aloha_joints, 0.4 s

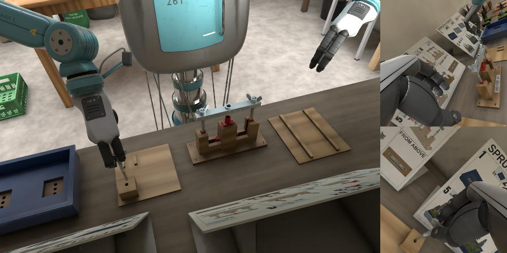R joints 100 59 -110 117 50 -57 70, 498 -249 148, 0 0 -100, 100 7 0, 3, tips 15 36 124, 21 53 125, 4 55 125. L joints 99 84 -105 122 119 -32 -26, 404 236 208, 1 -37 -93, -66 69 -28, 40, tips 15 -19 125, 21 -75 126, 4 -74 125. Torso joints 359. Base. Camera 856 -161 565, -68 12 -72, 24 97 -6
[1.727, 1.467, -1.833, 2.131, 2.079, -0.559, -0.461, 0.42, 0.015, -0.019, 0.125, 0.021, -0.075, 0.126, 0.004, -0.074, 0.125, 1.748, 1.033, -1.913, 2.049, 0.867, -0.997, 1.214, 0.03, 0.015, 0.036, 0.124, 0.021, 0.053, 0.125, 0.004, 0.055, 0.125, 0.359, 0.000, 0.000, 0.000]

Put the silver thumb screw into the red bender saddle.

[1.727, 1.467, -1.833, 2.131, 2.079, -0.560, -0.461, 0.42, 0.015, -0.019, 0.125, 0.021, -0.075, 0.126, 0.004, -0.074, 0.125, 1.896, 0.948, -1.822, 2.126, 1.116, -1.042, 1.010, 0.00, 0.016, 0.046, 0.121, 0.021, 0.047, 0.123, 0.004, 0.052, 0.123, 0.359, 0.000, 0.000, 0.000]
